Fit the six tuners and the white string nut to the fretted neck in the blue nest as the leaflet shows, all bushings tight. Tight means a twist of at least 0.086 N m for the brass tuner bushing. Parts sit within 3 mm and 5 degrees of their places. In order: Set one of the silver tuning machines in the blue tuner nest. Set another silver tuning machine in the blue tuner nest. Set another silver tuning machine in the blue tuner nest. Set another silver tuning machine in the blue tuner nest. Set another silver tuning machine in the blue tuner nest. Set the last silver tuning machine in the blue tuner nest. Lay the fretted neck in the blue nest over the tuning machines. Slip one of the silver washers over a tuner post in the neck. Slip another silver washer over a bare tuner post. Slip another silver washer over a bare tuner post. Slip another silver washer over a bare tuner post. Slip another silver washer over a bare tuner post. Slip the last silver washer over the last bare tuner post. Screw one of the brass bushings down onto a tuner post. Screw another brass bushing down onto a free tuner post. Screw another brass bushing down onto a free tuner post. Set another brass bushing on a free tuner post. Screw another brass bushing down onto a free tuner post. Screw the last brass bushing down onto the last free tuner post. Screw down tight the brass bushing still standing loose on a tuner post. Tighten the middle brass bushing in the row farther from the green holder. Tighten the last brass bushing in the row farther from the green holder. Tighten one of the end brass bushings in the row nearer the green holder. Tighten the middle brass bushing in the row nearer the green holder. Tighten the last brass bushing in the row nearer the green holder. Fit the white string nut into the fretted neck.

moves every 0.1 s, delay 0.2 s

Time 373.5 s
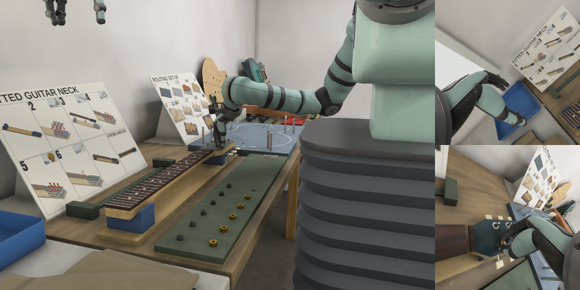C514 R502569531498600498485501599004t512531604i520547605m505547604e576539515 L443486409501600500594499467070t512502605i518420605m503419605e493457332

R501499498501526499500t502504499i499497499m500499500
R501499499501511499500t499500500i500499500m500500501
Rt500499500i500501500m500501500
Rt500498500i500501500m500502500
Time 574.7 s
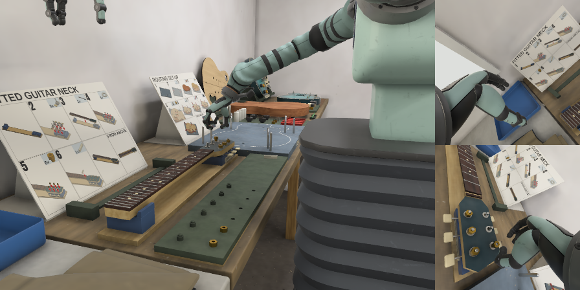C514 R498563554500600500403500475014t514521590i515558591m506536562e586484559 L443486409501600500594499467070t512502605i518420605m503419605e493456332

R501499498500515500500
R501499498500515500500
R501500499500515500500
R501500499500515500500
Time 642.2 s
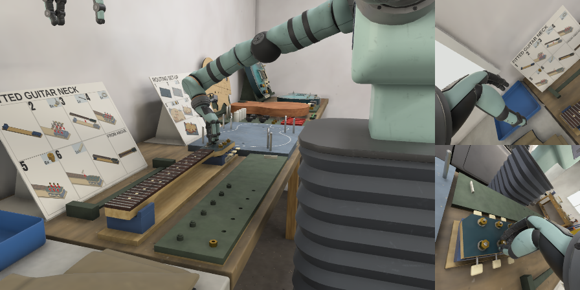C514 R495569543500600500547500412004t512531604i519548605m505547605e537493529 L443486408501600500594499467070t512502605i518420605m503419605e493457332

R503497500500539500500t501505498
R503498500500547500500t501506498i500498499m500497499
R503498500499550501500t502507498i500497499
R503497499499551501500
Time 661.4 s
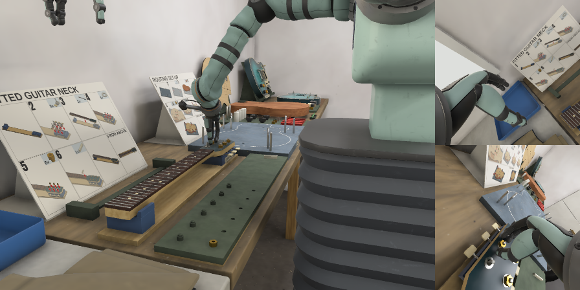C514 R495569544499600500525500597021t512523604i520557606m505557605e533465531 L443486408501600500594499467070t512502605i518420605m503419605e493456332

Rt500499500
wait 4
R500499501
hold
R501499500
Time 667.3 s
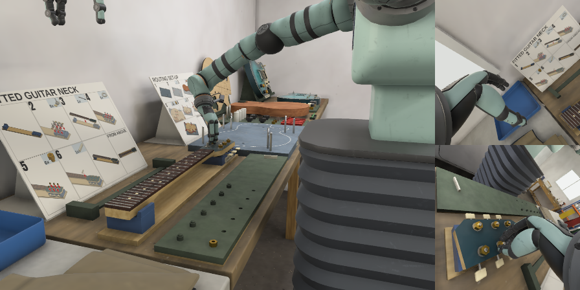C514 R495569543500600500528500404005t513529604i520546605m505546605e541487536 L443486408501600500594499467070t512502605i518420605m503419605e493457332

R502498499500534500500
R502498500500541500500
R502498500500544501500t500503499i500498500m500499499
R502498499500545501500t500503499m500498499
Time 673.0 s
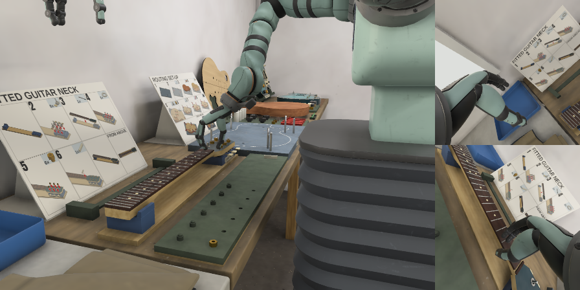C514 R495562493500600500401500489023t512522604i520557605m506557606e541463539 L443487408501600500594499467070t512502605i518420605m503419605e493457332

R502501459499495500500e480508477
R500498459499495501500e481505476
R501500460500494500500e482507475
R503502460500493500500e483509474
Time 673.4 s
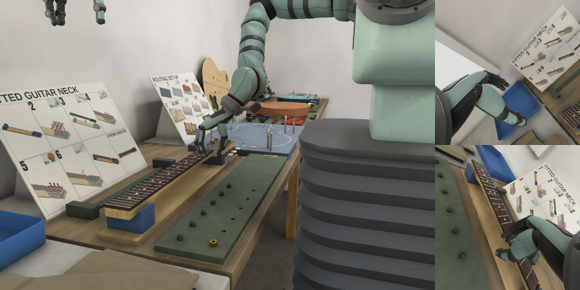C514 R496562474500600500402499481023t512522604i520557605m506557605e532465528 L443486408501600500594499467070t512502605i518420605m503419605e493456332

R503503460500493500500e484509473
R502504461500493500500e486509472
R502503461499493500500e487509471
R502503461499493501500e489508471
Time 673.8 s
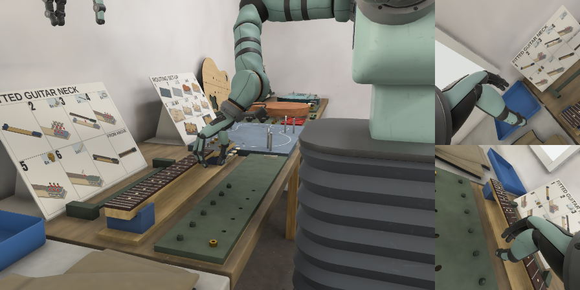C514 R496564456500600500404500471023t512522604i520557605m506557605e525469516 L443487408501600500594499467070t512502605i518420605m503419605e493456332

R503504462500493501500e490509470
R502502461500493500500e492507469
R502504461499493500500e493509469
R501503460499493501500e495507468
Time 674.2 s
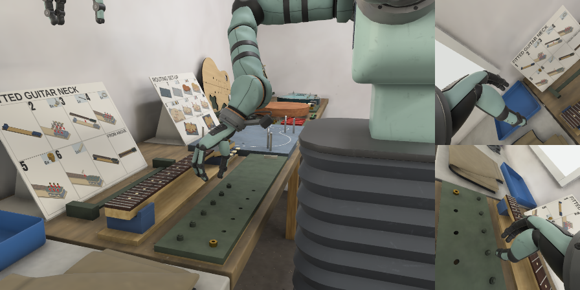C514 R497566438500600500408500461023t512522604i520557605m506557605e520473502 L443486408501600500594499467070t512502605i518420605m503419605e493457332

R502504461500493500500e497509467
R502503461500494500500e498507468
R502504461499493501500e500508467
R502503462499493501500e502513473
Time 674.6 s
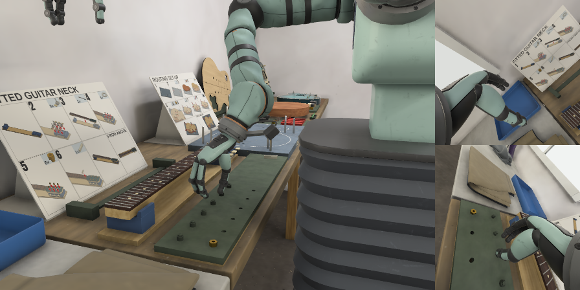C514 R497569418500600500413500450023t512522604i520557605m506557605e518476487 L443486408501600500594499467070t512502605i518420605m503419605e493456332

R501503464499493500500e504521481
R502507468499493500500e506528486
R502507477500494501500e507527491
R501509486500495501500e507524496
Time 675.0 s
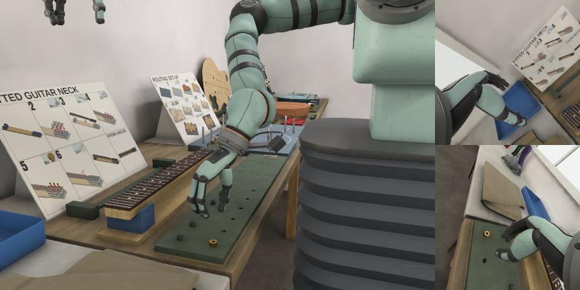C514 R497571403501600500419500442023t512522604i520557605m506557605e520484477 L443487408501600500594499467070t512502605i518420605m503419605e493457332

R501511494499495501500e506520500
R502509498499496501500e504515502
R501506500500498500500e504512502
R501504501500499500500e503510503
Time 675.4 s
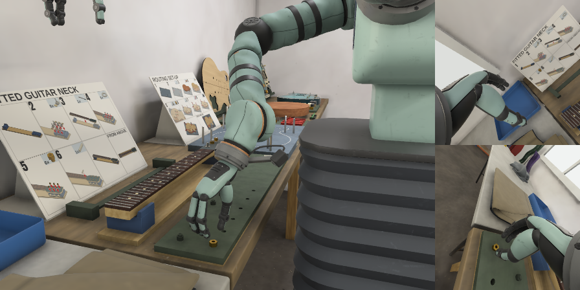C514 R497576397500600500424500436023t512522604i520557605m506557606e523492476 L443486408501600500594499467070t512502605i518420605m503419605e493457332

hold
hold
hold
hold
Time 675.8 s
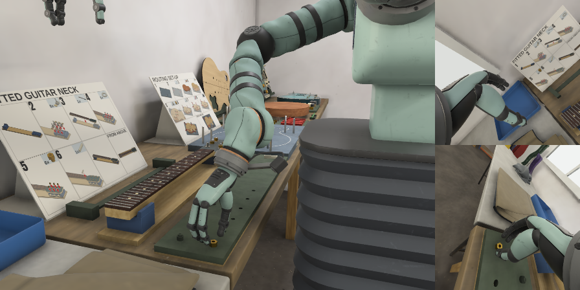C514 R497578397500600500424500434023t512522604i520557605m506557605e523495477 L443486408501600500594499467070t512502605i518420605m503419605e493457332

hold
hold
R502499501
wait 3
R502499501t500502500i500499500m500498500
R502500501t501506499i500497499m500496499e503507504
R502502501t500502500i500499500m500499500e504511505
R502503502t500505499i500497500m500498499e504511503
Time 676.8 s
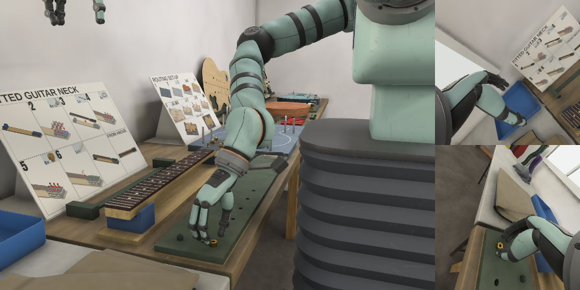C514 R498578397500600500424500434020t513523604i520556605m506556605e524496477 L443486408501600500594499467070t512502605i518420605m503419605e493457332

R501503501t500498500i500500501m500501500e504510503
R501503501e504509502
R501502501e504509502
R501500500e504507502
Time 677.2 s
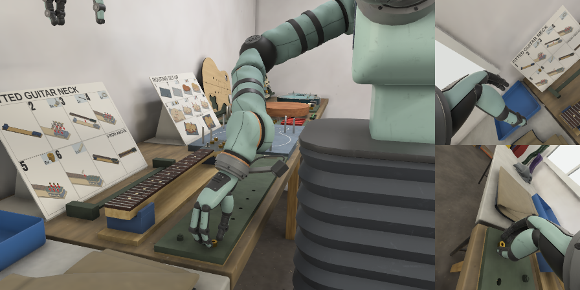C514 R498580398500600500424500435018t513525604i520555606m506555605e525501479 L443487408501600500594499467070t512502605i518420605m503419605e493457332

Re502504501
hold
Ri500500499
hold
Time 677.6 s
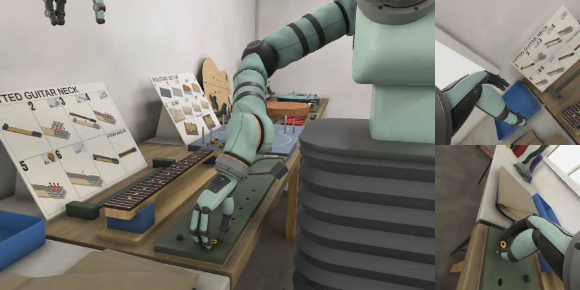C514 R498580397500600500424499435020t513523604i520555605m506556605e526503479 L443486408501600500594499467070t512502605i518420605m503419605e493457332

Rt500504501i500494500m500496501
R502499501i500496500m500496500
Ri500496500m500495500
Rt500506500i500495500m500494500
Rt500507499m500495500
Rt500508499i500495500m500500499
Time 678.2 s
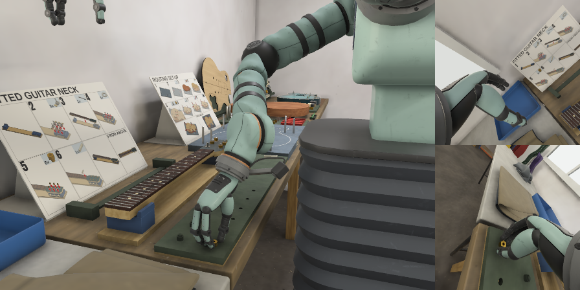C514 R498580398500600500424500435013t513525605i520551605m506552605e526503479 L443486408501600500594499467070t512502605i518420605m503419605e493457332

Rt500504499i500498499m500499499
Rt501506498i499497499m500496498
Rt501510497i499496498m499493498
Rt501511497
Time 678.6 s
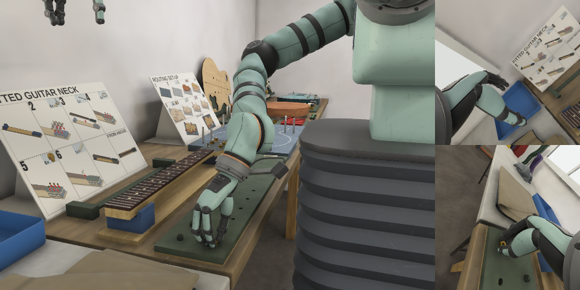C514 R498580398500600500424500434008t512528605i521548605m506550605e526503479 L443486408501600500594499467070t512502605i518420605m503419605e493457332

R501499500t501510497e503504501
R501498500e504507503
R501496501e503506504
R501495501e502505504
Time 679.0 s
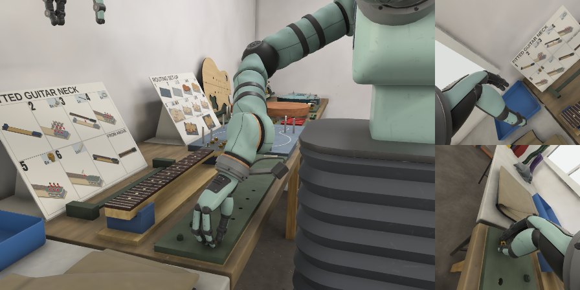C514 R498580397500600500424500434006t513530605i521547605m505549605e527504480 L443486408501600500594499467070t512502605i518420605m503419605e493457332

R502494500e502504503
R502493500e502504503
R501491501e502503504
R501490501i498495498e502503504
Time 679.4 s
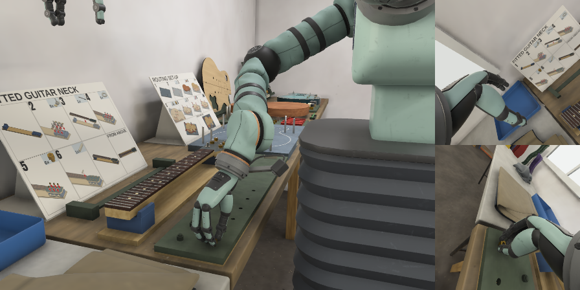C514 R498579398500600500424500434006t513530605i521548605m505549605e528506482 L443486408501600500594499467070t512502605i518420605m503419605e493457332

R501490500e502503503
R502492500e502504503
R502494500e503505502
R501496501e503504501
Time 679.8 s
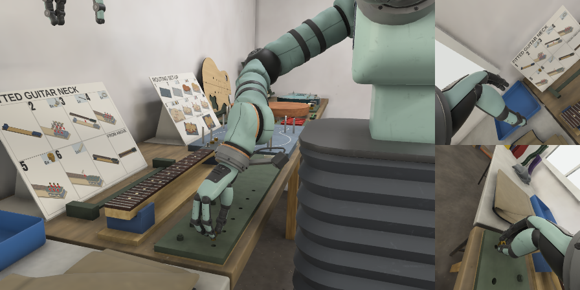C514 R498575397500600500424500435006t513530605i520548605m505549605e529508483 L443486408501600500594499467070t512502605i518420605m503419605e493457332

hold
hold
hold
R502498502500499500500
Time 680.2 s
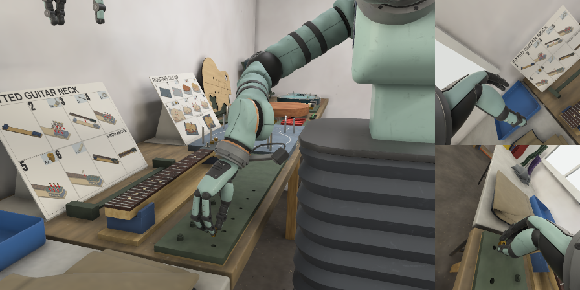C514 R498574398500600500424500435006t513530605i520548605m505549605e530509484 L443486408501600500594499467070t512502605i518420605m503419605e493457332

R502498504
R502498506500499500500
R503498508t500509497
R504498511499498500500
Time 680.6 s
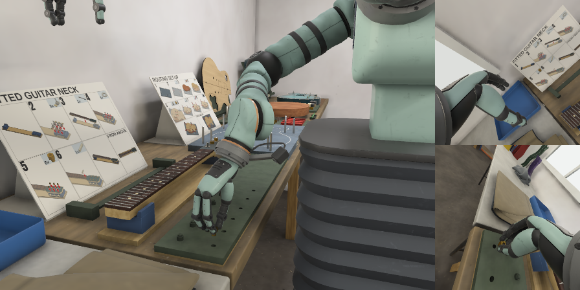C514 R498574399500600500425500434006t513530605i520548605m505549605e529509485 L443486408501600500594499467070t512502605i518420605m503419605e493457332

R505497514500497500500
R505497516500497500500
R505497518500497500500
R506497519500497500500
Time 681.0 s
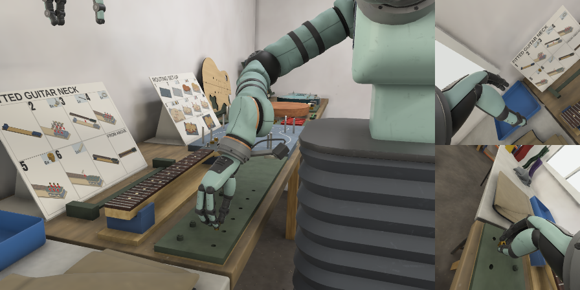C514 R500573405500600499428499431006t512530604i520548605m505549605e529508492 L443486408501600500594499467070t512502605i518420605m503419605e493457332

R506497519500496500500
R506497520500496500500
R506497520500497499500
R506497520500496499500
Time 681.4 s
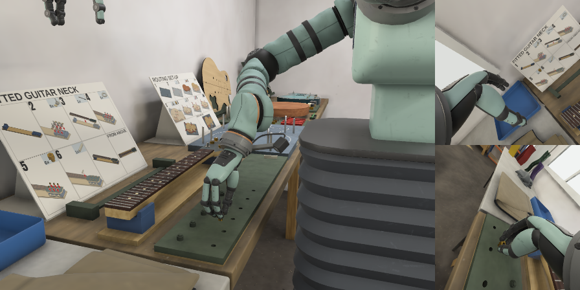C514 R502572414499600499432499427006t512530604i520547605m505549605e530506501 L443486408501600500594499467070t512502605i518420605m503419605e493457332

R506497520500496500500e500489518
R506497520500497500500
R505496520500497500500
R505496520500496500500
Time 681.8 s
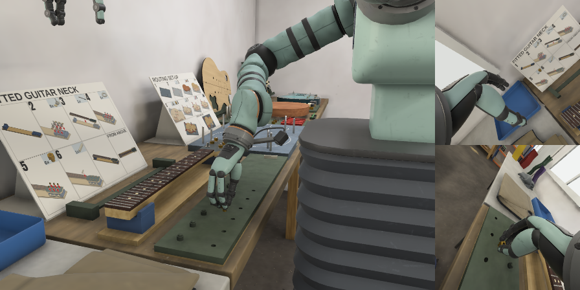C514 R504572422500600499436499423006t512530604i520547605m505549605e531503510 L443486408501600500594499467070t512502605i518420605m503419605e493457332

R506496520500496500500
R506497520501496500500
R506497520501496499500
R506496520500496499500
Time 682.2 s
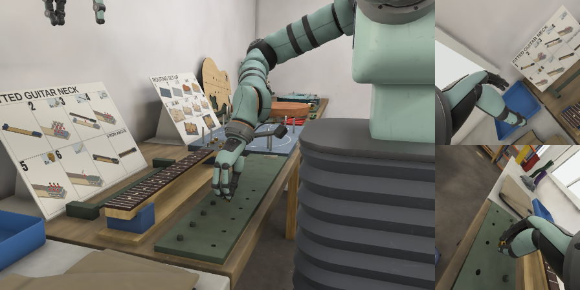C514 R506571431499600499440499420005t512530604i520547605m505549605e533499518 L443486408501600500594499467070t512502605i518420605m503419605e493457332

R505496520500497500500
R505496520500497500500
R505496520500496500500
R505497521500496500500
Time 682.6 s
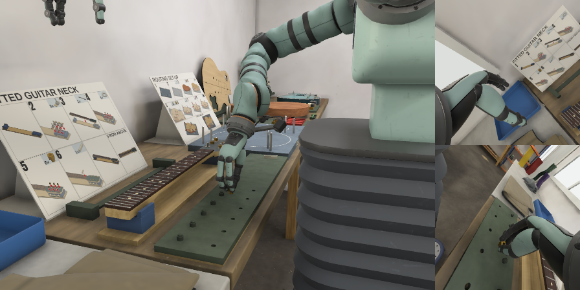C514 R508569440500600499445499417005t512530604i520547605m505549605e535494525 L443486408501600500594499467070t512502605i518420605m503419605e493457332

R505497520500496500500
R504497520500496500500
R504497520500496499500
R504496520500496499500
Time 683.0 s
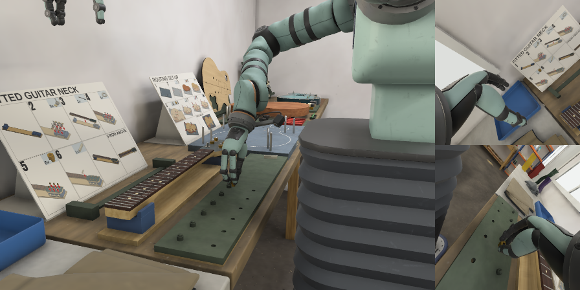C514 R509569449499600499450499413005t512530604i520547605m505549605e538489532 L443486408501600500594499467070t512502605i518420605m503419605e493457332

R505497520500496500500
R505497520500496500500
R505497520500497500500
R505497520500497500500
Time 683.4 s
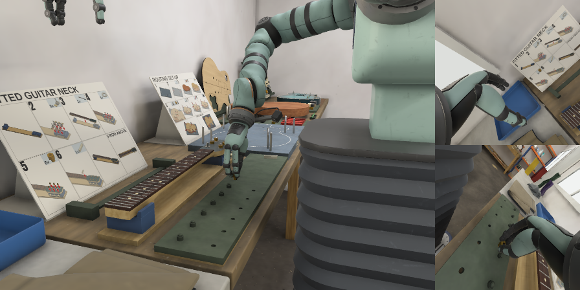C514 R511567459500600499456499410005t512530604i520547605m505549605e540482537 L443486408501600500594499467070t512502605i518420605m503419605e493457332

R505497520501496500500
R504497520501496500500
R504497520500496499500
R505497519500496499500
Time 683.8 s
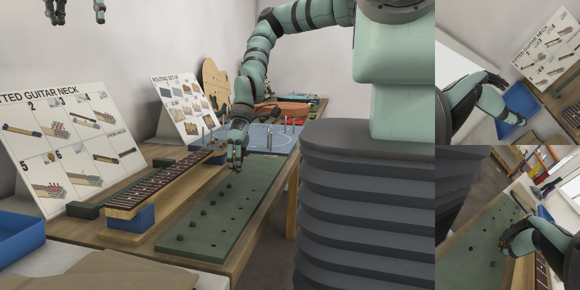C514 R512567467499600499461499408005t512530604i520547605m505549605e542474540 L443486408501600500594499467070t512502605i518420605m503419605e493457332

R505496519500496500500
R504496520500496500500t500508498
R504497520501496500500
R505497519501497500500
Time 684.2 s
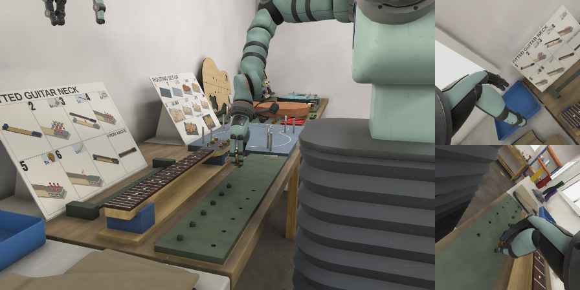C514 R514566475500600499466499406005t512530604i520547605m505549605e541464540 L443486408501600500594499467070t512502605i518420605m503419605e493457332

R505497518500497499500
R504497516500496499500
R503497514
R503497511500498500500
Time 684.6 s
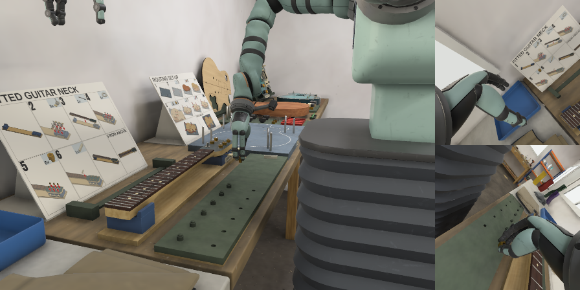C514 R515565484500600499472499404005t511530605i520547605m505549605e540457537 L443486408501600500594499467070t512502605i518420605m503419605e493457332

R503498508500498500500
R503498506
R502498504501499500500
hold
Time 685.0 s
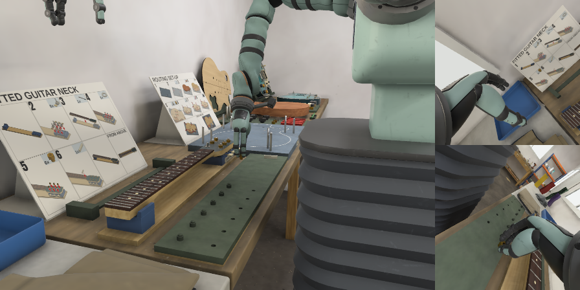C514 R516564488500600499474499403005t511530605i520547605m505549605e540454537 L443486408501600500594499467070t512502605i518420605m503419605e493457332

hold
hold
hold
hold
R501499499
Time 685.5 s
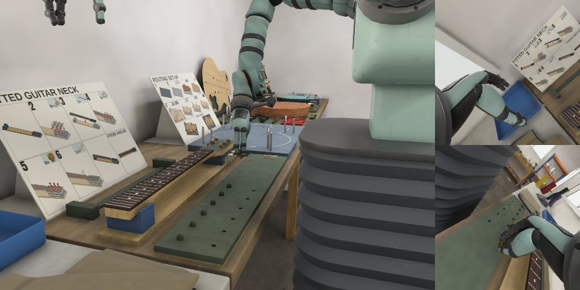C514 R516564488500600500475500403005t511530605i520547605m505549605e540454536 L443486408501600500594499467070t512502605i518420605m503419605e493457332

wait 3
R501499501
R500499503
R499498505
R498497507500499500500t502509497
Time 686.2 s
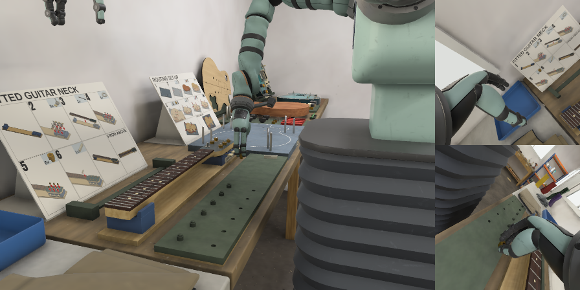C514 R516564488500600500474500403005t511530605i520547605m505549605e540454536 L443486408501600500594499467070t512502605i518420605m503419605e493457332

R496497510
R494497512500499501500e499497498
R493496514500498501500e501499501
R493497516500498500500e502499502
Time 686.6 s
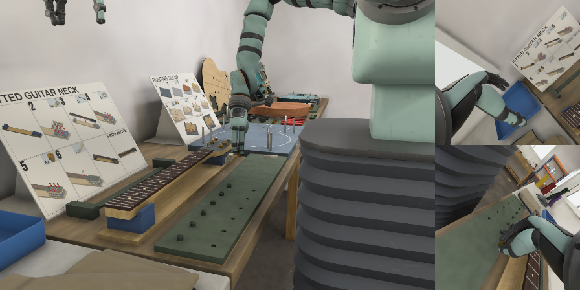C514 R514564492500600499476499403005t512530605i520547605m505549605e539452535 L443486408501600500594499467070t512502605i518420605m503419605e493457332

R493497517500498500500e502500502
R493497517e503501503
R492495516501498501500e503500503
R493495516e503501503
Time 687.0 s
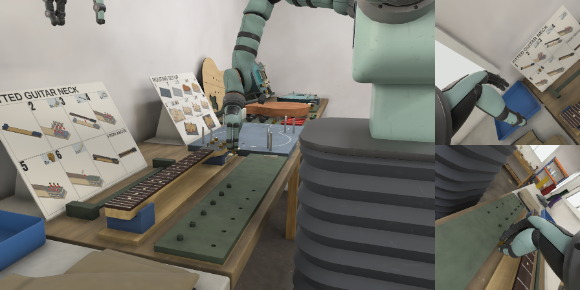C514 R510563499500600499479499402005t512530604i520547605m505549605e540452536 L443487408501600500594499467070t512502605i518420605m503419605e493457332

R493496516500499501500e503503504
R493497516500498501500e502505504
R492496516500498500500e503504504
R493498516500498500500e503508505
